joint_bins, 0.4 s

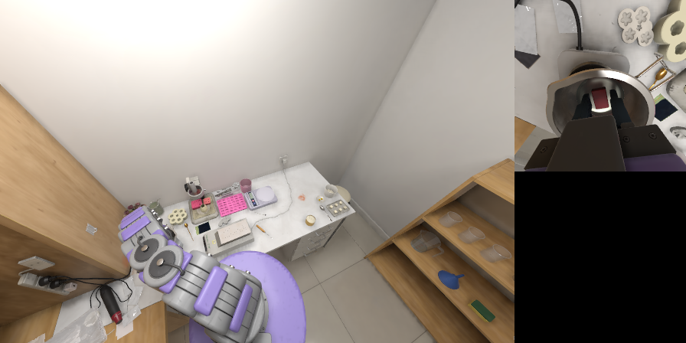R joints 20 33 10 10 4 14 -29, 528 -350 90, -1 0 -100, -25 -97 0, 36. Torso joints 329. Base. Head -89 46. Camera -23 56 1130, 1 -70 -72, -100 -2 0

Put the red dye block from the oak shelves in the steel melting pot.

126 122 131 132 120 128 130 97 128 128 128 128 128 128
